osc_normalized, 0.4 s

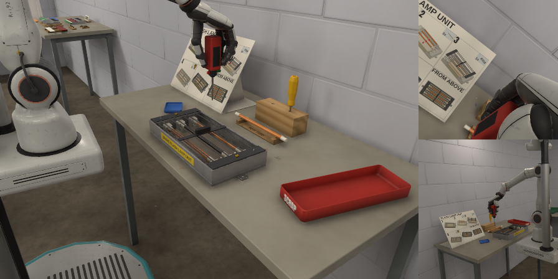R 588 12 228, 5 0 -100, 99 12 5, 36, tips 22 40 176, 30 96 178, 5 97 178, -18 91 173, -39 93 155. Base. Camera 78 -965 506, 41 79 -46, 89 -46 0

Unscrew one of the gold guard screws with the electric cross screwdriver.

[-0.519, 0.152, -0.025, -0.003, 0.004, -0.007, 0.69, 0.000, 0.000, 0.000, 0.000, 0.000, 0.000, 0.000, 0.000, 0.000, 0.000, 0.000, 0.000, 0.000, 0.000, 0.000, 0.000, 0.000, 0.000]
